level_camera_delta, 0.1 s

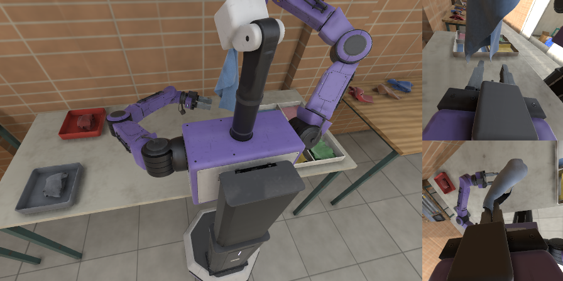R 113 337 813, -37 93 5, 93 37 -4, 6. L 10 666 824, 98 18 -11, -12 1 -99, 38. Base. Camera 1667, 2 76 65, 100 -3 0

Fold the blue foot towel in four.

R500500500500500500501 L519503503500501499500 B500500500
